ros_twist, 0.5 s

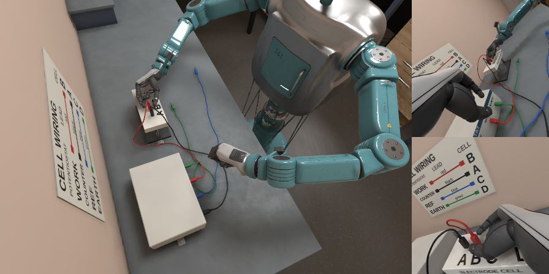R 661 -167 1013, 35 85 -38, 92 -39 -2, 13, tips 15 27 124, 15 67 126, 6 44 71. L 597 175 1046, 15 -31 -94, -42 84 -34, 13, tips 15 -27 125, 15 -66 125, 7 -44 74. Base. Camera 832 374 1711, -33 -38 -87, -81 58 6

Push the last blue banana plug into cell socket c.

right_twist: {linear: {x: -0.039, y: -0.071, z: 0.044}, angular: {x: -0.08, y: 0.03, z: 0.00}}
right_gripper: {position: 0.012}
right_thumb: {thumb_x: 0.000, thumb_y: 0.000, thumb_z: 0.000}
right_index: {index_x: 0.000, index_y: 0.000, index_z: 0.000}
right_middle: {middle_x: 0.000, middle_y: 0.000, middle_z: 0.002}
left_twist: {linear: {x: 0.000, y: 0.000, z: 0.000}, angular: {x: 0.00, y: 0.00, z: 0.00}}
left_gripper: {position: 0.013}
left_thumb: {thumb_x: 0.000, thumb_y: 0.000, thumb_z: 0.000}
left_index: {index_x: 0.000, index_y: 0.000, index_z: 0.000}
left_middle: {middle_x: 0.000, middle_y: 0.000, middle_z: 0.000}
cmd_vel: {linear: {x: 0.000, y: 0.000}, angular: {z: 0.000}}
